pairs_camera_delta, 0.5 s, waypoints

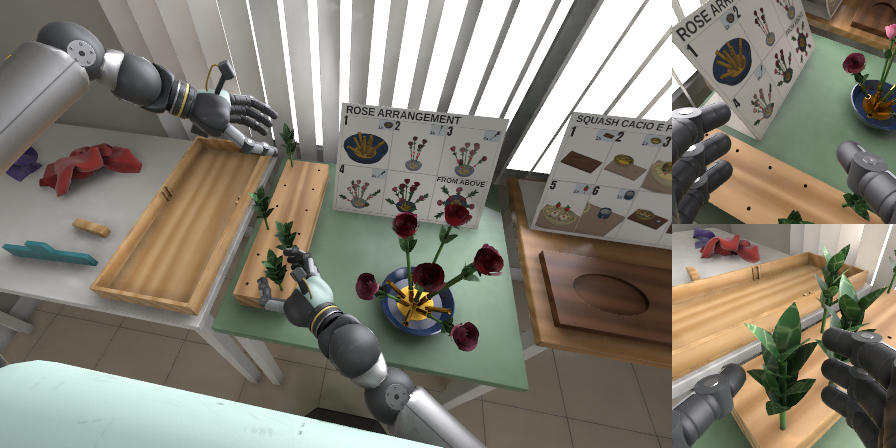R -114 97 639, -61 -40 68, 75 -57 33, 53, tips 0 -36 145, 23 35 147, 0 34 147, -23 34 146. L -139 -179 641, 79 22 58, 22 78 -59, 74, tips 0 47 145, 23 -45 147, 0 -45 147, -23 -45 146. Base. Camera 739, 0 -60 -80

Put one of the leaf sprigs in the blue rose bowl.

R: position x=-5 y=-3 z=+5 grip=-11 thumb thumb_x=+0 thumb_y=+3 thumb_z=+0 index index_x=+0 index_y=-3 index_z=+0 middle middle_x=+0 middle_y=-9 middle_z=+0 ring ring_x=+0 ring_y=-9 ring_z=+0 | L: position x=+0 y=+0 z=-1 grip=-1 thumb thumb_x=+0 thumb_y=+0 thumb_z=+0 index index_x=+0 index_y=+0 index_z=+0 middle middle_x=+0 middle_y=+0 middle_z=+0 ring ring_x=+0 ring_y=-1 ring_z=+0 | base forward=+0 left=+0 turn_left=+0.0
